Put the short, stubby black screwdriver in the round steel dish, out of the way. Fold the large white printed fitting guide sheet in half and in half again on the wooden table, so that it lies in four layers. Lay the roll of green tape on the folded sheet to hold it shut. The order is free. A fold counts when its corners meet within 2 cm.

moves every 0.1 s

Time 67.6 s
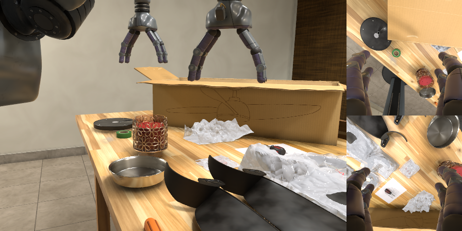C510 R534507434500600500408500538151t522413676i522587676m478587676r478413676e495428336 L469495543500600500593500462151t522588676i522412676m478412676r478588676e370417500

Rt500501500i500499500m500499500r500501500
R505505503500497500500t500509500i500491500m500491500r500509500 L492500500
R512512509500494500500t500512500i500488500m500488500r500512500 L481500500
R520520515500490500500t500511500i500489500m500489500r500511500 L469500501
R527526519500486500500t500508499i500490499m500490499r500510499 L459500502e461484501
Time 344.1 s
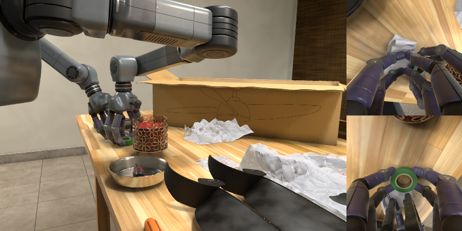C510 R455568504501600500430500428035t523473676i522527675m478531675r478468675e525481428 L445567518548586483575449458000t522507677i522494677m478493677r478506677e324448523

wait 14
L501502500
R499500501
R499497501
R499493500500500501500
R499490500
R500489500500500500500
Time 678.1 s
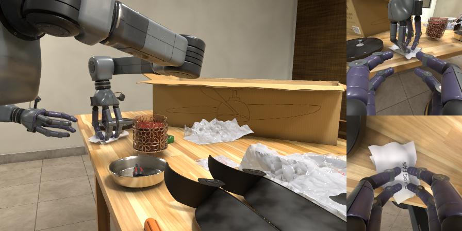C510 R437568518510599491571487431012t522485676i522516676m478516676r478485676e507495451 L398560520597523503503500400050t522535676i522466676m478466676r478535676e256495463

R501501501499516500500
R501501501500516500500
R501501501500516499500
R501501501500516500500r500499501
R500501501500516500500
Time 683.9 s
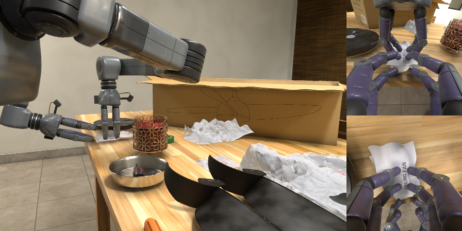C510 R439568519504599487527486405013t523484676i522516676m478516676r478484676e507498449 L421564513591528529533489406030t522525676i522476676m478476676r478524676e264499480

R500501497500496500500t499500500
R501502497500496500500
R501502497500496500500t499501500
R500502497500496500500
R500502496499496500500
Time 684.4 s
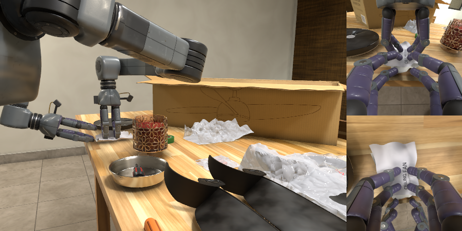C510 R439568518504599488534487407012t522485676i522516676m478515676r478483676e508498449 L421564513591528529533489406030t522525676i522476676m478476676r478524676e264499480

R500502496499496499500r500501500
R500502496500496499500 Lm500497500
R500502496500495500500i500500501
R501502496499495500500r500503500
R501502496499496500500 Lm500496501
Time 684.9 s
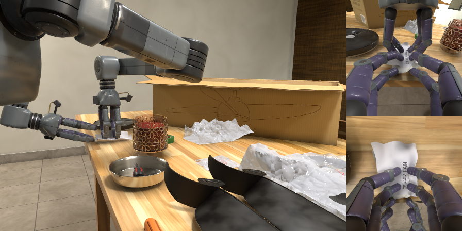C510 R439568517505599488540487409012t522485676i522516676m478515676r478482676e509497448 L421564513591528529533489406030t522525676i522476676m478477675r478524676e264499480

hold
Rr500503499 Lm500496502
R501502499499499499500t501499500
Rm500501501 Lm500495502
Rr500504499
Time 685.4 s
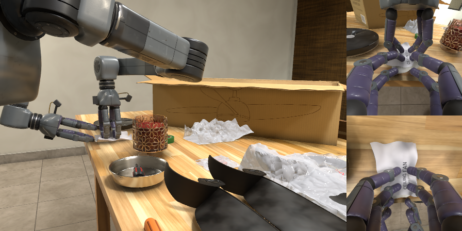C510 R439568516506599488542487410012t522485675i522515676m478515676r478483676e509497448 L421564513591528529533489406030t522525676i522476676m478477676r478524676e264499480

Rt500499501
Rm500501500
hold
Rr500505499 Lm500494501
R501500500i500501500
R502497501i500501499
R502494502r500505498
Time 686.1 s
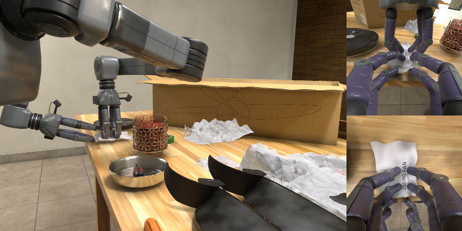C510 R439567516506599488542486410011t522484676i522515676m478516676r478486676e509497448 L421564513591528529533489406030t522525676i522476676m478476676r478524676e264499480

R502492503r500500499
R502492504r500497501
R502493504t500499500i500504501m500501500r500495501
R502494504t500498500i500505502m500503500r500495501
R502495504499501499500t500499500m500502500r500498500
